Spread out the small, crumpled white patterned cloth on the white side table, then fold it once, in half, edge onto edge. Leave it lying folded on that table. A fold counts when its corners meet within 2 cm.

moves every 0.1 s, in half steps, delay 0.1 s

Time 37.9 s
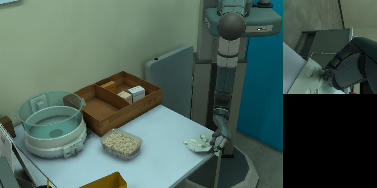C531 R566721496444578472538495408000t512543621i517553624m504552623e575595510

Rt504507498i503492498m500499500
Rt503509497i500491497m500498499
Ri500491497
hold
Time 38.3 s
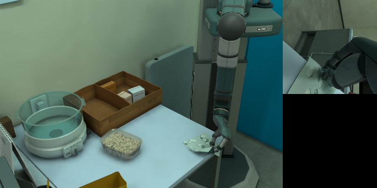C531 R566721496444578472538495408000t514542622i521553625m504553624e575595510

hold
R498490501504500499500
R498480504510502497500
R496470508510502497500
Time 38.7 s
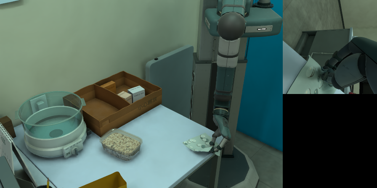C531 R566720496444579474538496408000t514541623i521553625m504553624e574592510

R493466513506504498500
R491466517500504500500
R491470520494504502500
R493482513
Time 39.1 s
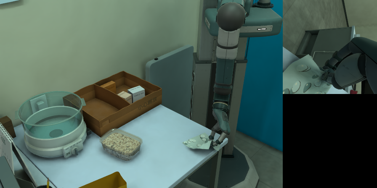C531 R565713499444580477536499407000t514541623i521553625m504553624e572585510

hold
hold
hold
hold
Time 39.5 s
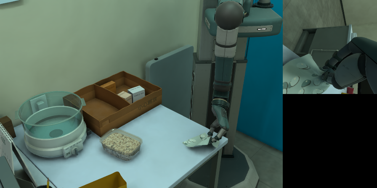C531 R564712500443579476535497406000t514541623i521553625m504553624e572585510

hold
R502508493506500498500
R506514485513498494500
R508518481517498492500
R506516482517500492500
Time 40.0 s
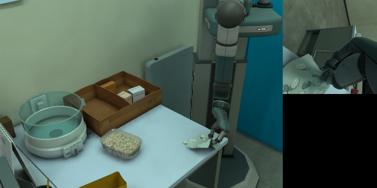C531 R565714498446582482536503407000t514541623i521553625m504553624e573583509

R504514486517500492500
R504510486517500492500t503512496i499491496m500497499
R504510489517500492500t503510497
R504508489515500493500
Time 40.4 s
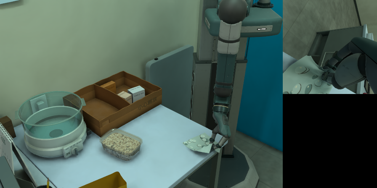C531 R566717496450587492536512408000t514542623i521553625m504552624e574579509

R503508490515500493500
R504508492515502493500t503510496
R503506490515502493500
R503506490515502493500
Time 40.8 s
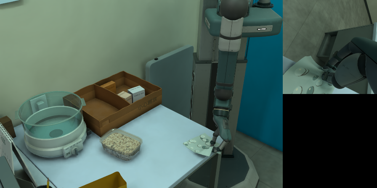C531 R567719495454589502536521409000t514542623i521553625m504552624e575577509

R504506492515502493500
R502506493513502494500
R502504496
hold
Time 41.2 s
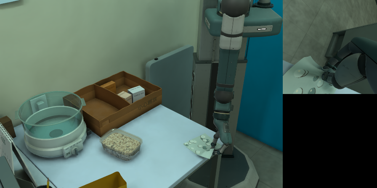C531 R567720493458590511536527411000t514542623i521553625m504552624e575575509

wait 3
Rt503508497i500494498
Rt502496502i500509503m501493493
Rt501474505i498531504m502486475
Rt501454502i497540501m502489459
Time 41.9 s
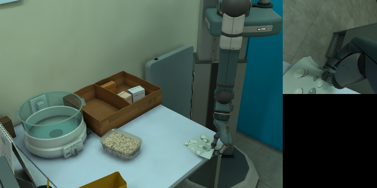C531 R568720493458590510536527411000t515539624i521558627m505549620e575576509

Rt501460500i495537497m501498461
Rt501472497i496524495m500503478
Rt500484496i497514496
Rm500502497
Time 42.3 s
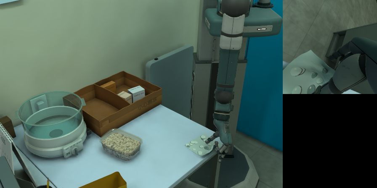C531 R568720493458590510536527411062t516494625i516601625m506542577e575576509

hold
hold
hold
hold
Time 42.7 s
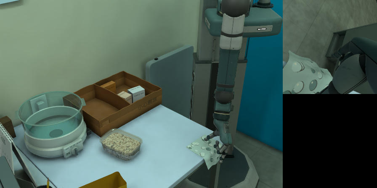C531 R568720493458590510536527411071t515488623i515604624m506544575e575576509

hold
hold
hold
hold
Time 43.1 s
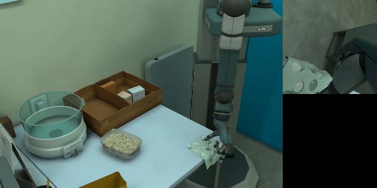C531 R568720493458590510536527411071t515487623i515604624m506544575e575576509

hold
hold
hold
hold
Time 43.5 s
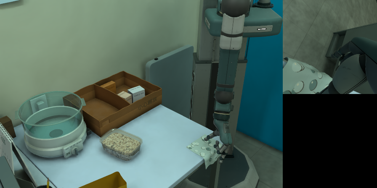C531 R568720493458590510536527411071t515487623i515604624m506544575e575576509

hold
hold
hold
hold
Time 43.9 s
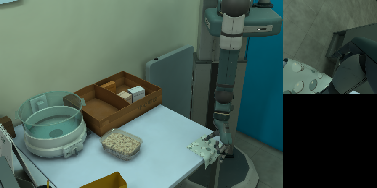C531 R568720493458590510536527411071t515487623i515604624m506544575e575576509

hold
hold
hold
hold
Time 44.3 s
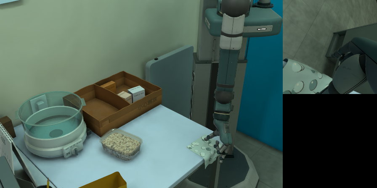C531 R568720493458590510536527411071t515487623i515604624m506544575e575576509

hold
hold
hold
hold
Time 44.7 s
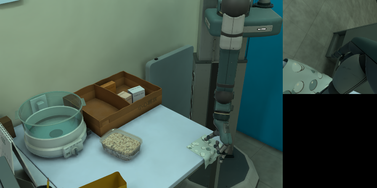C531 R568720493458590510536527411071t515487623i515604624m506544575e575576509

hold
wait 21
R497498505497504500500t500516502i500488501
R494494512494508499500t500518502i500487501
R492494516490512497500t500515501i500487500
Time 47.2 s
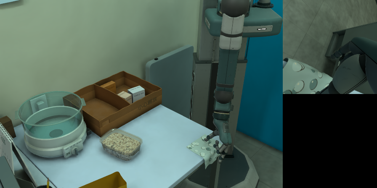C531 R567720495458590510534526409054t515499625i515594626m506544575e575575509

R491492517490514497500t500510500i500490500
R491492520490514497500t500508500i500491500m500500499
R489492519489516496500t500504500i500496500m501500500
R491494520488516497500t500509500i500492500m500500499
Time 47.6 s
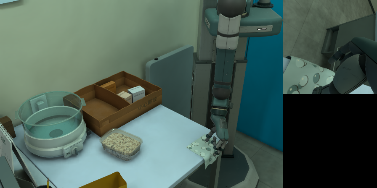C531 R565718498461592507524518405038t515510625i515583625m506544574e572576510

R491492520488516497500t500499500i500501500m500500501
R490492523488516497500m499500500
R489492521488516497500
R491494520489514496500
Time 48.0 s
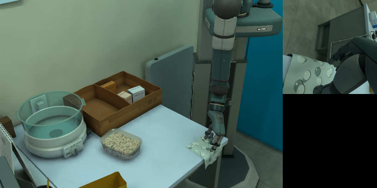C531 R564717502464593503513508401039t515510625i515584625m506544574e569577511

R489496519489514496500m501500500
R491502517490514497500
R492510516490510497500
R494516512493508498500
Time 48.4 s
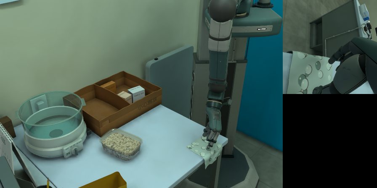C531 R562717506467594500504501400040t515509625i515584625m507544574e566581512

R495520507494506499500
R497524505
R500524503
R500516500
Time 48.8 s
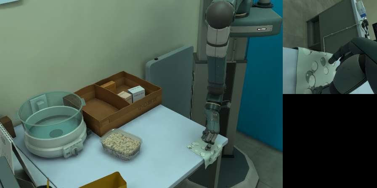C531 R561721507467594498501499400040t515509625i515584625m507544574e565586512

hold
hold
hold
hold
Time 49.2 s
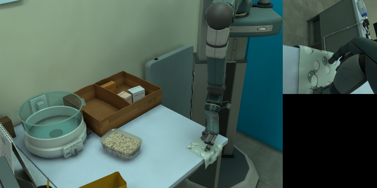C531 R561722507467594499501499400040t514509624i515584625m507544574e564586513

Rt502501500
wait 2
R502506503499502498500t503501500
R502506509499506496500
R501504517499510493500t503501500
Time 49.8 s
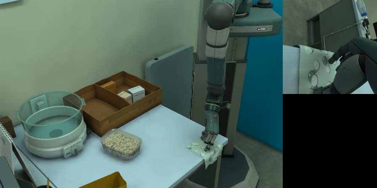C531 R561722508468595499499499400039t513511624i515585625m507544574e564586513

R500504526498514491500t504499500
R498504530498518491500
R496504531498518488500t504497501
R496506531500518490500t504496501
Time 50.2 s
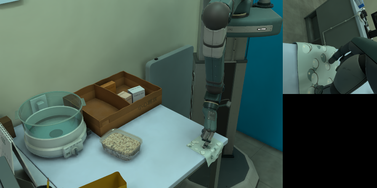C531 R560722513474597502488499401036t514513624i515585625m507544574e561587514

R498506530498516491500t504495501
R500506526498514494500t504494501
R501506517498510494500t504493501
R500506510t504493500
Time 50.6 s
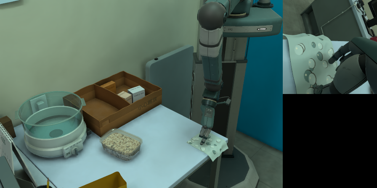C531 R560721518480598504478499402038t515511625i515585625m507544574e558587516

hold
Rt503495500
Rt503496500
hold
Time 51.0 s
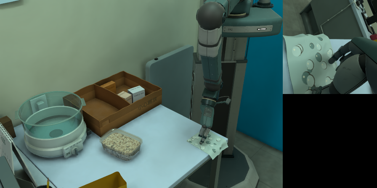C531 R560721518480598504478500403041t516508624i515585625m507544574e558587516

hold
R503506500502500499500t501499500i500499500
R503504500503500498500t500505500i500495500m500500499
R498504501502506496500t499508500i500492500m500500497
R495504504499512493500t499508500i501492500
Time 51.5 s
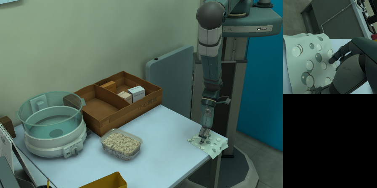C531 R560721518481598505477501403040t516509624i515584625m507544574e558586516

R489504506497518490500m500500497
R487504506497522487500t500503500m500500497
R485504507497524487500m500500497
R485504507498522488500i500498500
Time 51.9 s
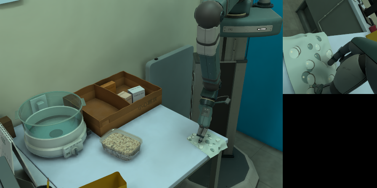C531 R558721518489599505465501406031t515515624i516577625m507544570e555586517

R488504507498518491500
R489504506498512494500m500500501
Rm500500502
R497504502502502499500m500500503
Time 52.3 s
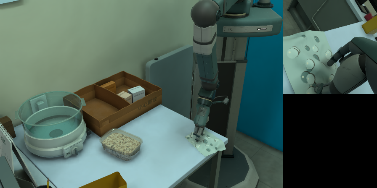C531 R557721519495600504455501411029t516516624i516576625m507544569e553586519

hold
Rm500500502
R498504501
hold
hold
Rm500500501
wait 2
Rt499499500
R498502504501500502500t499496500i499504500
R497502505501498502500t499493500i499508500m500500501
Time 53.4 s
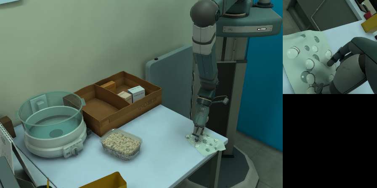C531 R556721519495600504454501411029t515516624i516576625m507544573e552586519

R495502504501498502500t500493500i500509500
R497502502501496502500t500494500i500509500
R498502501502496503500t500496500i500507500
Rt501497500
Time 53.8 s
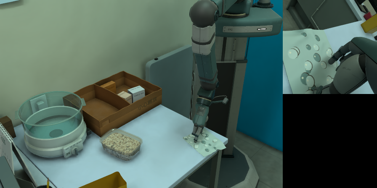C531 R556722520493600504456501410041t515508624i515585625m507544574e552586519

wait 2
Rt500499500i500502501
Ri500501501
hold
Rt500504500i501497500
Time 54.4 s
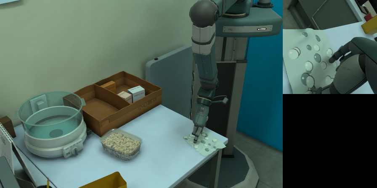C531 R556721520493600504457501410045t515506624i515587626m507544574e552586519

R500498500t500513500i501488500m500500498
R500480500506494501500t501524498i502477498m500500497
R503458498512486503500t502533494i503467493m500500497
R507456489515478503500t502532491i503469490m500500497
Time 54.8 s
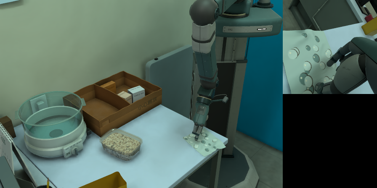C531 R556717520491599508461504408010t516528623i517564624m507544571e552580519

R514470482515474503500t499491502i498510502m500500503
R519486472518470504500m500500502
R519494472515472503500
R510498484508484501500m500500502
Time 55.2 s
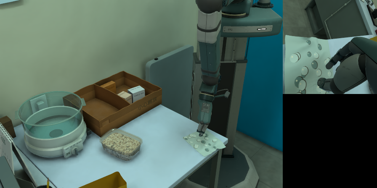C531 R559713516486598517479514403021t515522625i515572626m507544573e558572516

R505500496
hold
R500500500500500500500
R500500497501498502500
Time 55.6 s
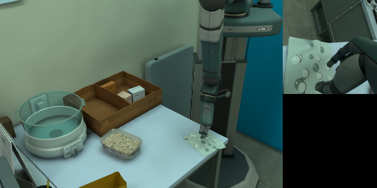C531 R559713515486597518482515403024t515519625i515574626m507544574e559571516

R504500492504492502500
R512500486508484501500
R520500477512474503500
R522500470514470504500
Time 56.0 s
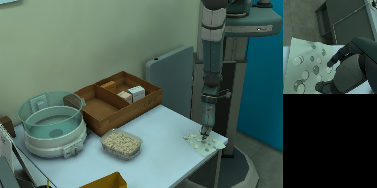C531 R561713513482596521492520402024t515519625i515574626m507544574e562569514

R524500469515468503500
R524500469515466503500
R526500469515466503500
R526502469515466503500
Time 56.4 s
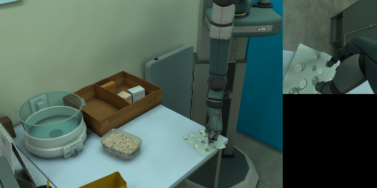C531 R566713506472592527517532407024t515519625i515574626m507544574e569567512

R526502469515468503500
R524504469514468502500
R523512471512470503500
R520522477510474503500
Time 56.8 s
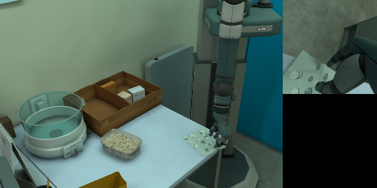C531 R570714501465589528535541416024t515519625i515574626m507544574e576567510

R515534483507484502500
R509544493504492499500
R505546496503496500500
R502538499500498500500
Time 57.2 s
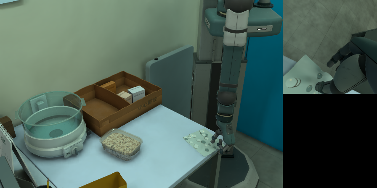C531 R572724498461588529542545421024t515519625i515574626m507544574e578575508

R501522502
R501508502
hold
hold
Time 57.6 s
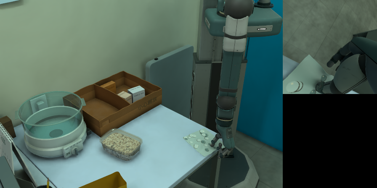C531 R572725498461588529542544421025t515519625i515574626m507544574e578578508

Rt500507500i500494500
R500500503
R498500504500502500500t500503500i500493500
R497500505t501501500i500493500
R498500507497502500500i500493500
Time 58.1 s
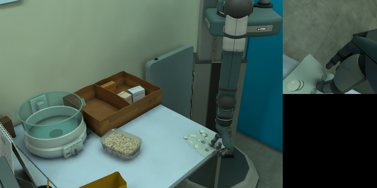C531 R571725499462588529541544420018t514521625i515566626m507544574e577577508

R498498507493500501500i501493500
R499494508481498505500i501493500
R500492510471498508500i501493500
R502492512467496510500i500493500
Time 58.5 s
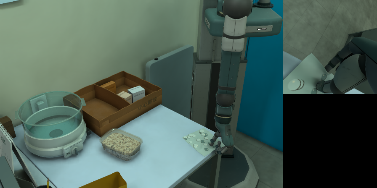C531 R571724500459589518540536416014t515521625i516558626m507544575e577578508

R500492510466496512500i501493499
R499492511464496513500t500508499i501493498m499500499
R497494512464498513500t501511498i502490496m500500498
R497494515464498513500t500511498i501489496m500500497
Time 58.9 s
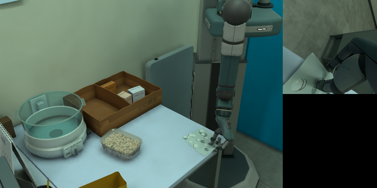C531 R571722501451587495540517410007t515527624i516554626m506544574e577584508

R497496515467498510500i501491497m500500497
R497500512476498509500i501493498
R498500507487500506500t500504499i501493498
R498500504494500502500t501506499i501493498m500500499
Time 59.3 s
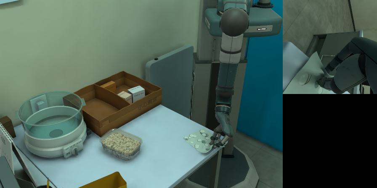C531 R570721503446582479541504409002t514530624i517551625m506544571e576592509

R498500501t501508498i501491497m500500498
Rt502509498i502490497m500500497
Rt501509498i501492497m500500497
Rt502510497i502491496m500500497
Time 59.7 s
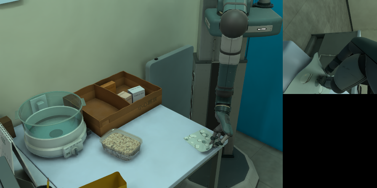C531 R570721503446581479540503409000t515532624i517547624m506544567e576592509

Rt501513497i502488495m500500497
Rt502514496i503487494
Ri501487494m500501498
Rt501515496i501486493m500501498
Rt502515496
Ri502485493
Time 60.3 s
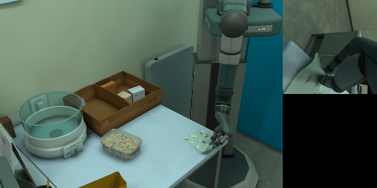C531 R570721503446581479540503409000t515534624i519548625m506545563e576592509

Rm500500499
hold
R497486505496502501500
R491468515491504502500
R487458526487506503500
R484458531484508502500t502515495i502483492
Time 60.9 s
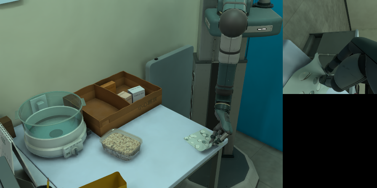C531 R569717505445580477539500408000t515534624i518548625m506545563e574591510

R482466535482510504500t503519493i503480490
R480474536481512505500t503522492i504477488
R480484536479512506500t504525490i505474486
R480494536481512505500t504528489i506472484
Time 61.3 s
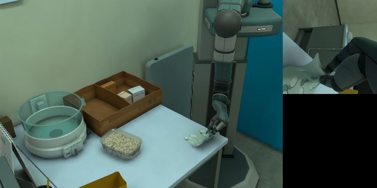C531 R565710512441576471532489406000t514534624i517548624m506545563e569595512

R482504535481512505500t504529488i506471483
R482510532484512505500t504526490i505475486
R484514528484510505500t503519494i504481491m500501499
R487514523485508504500t503516495i503485493
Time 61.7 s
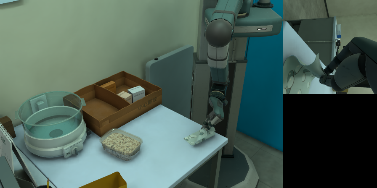C531 R561711518436570467524477406000t514534624i517548624m506545563e564606517

R491512515491506502500t503516495
hold
R498500501m500499501
hold
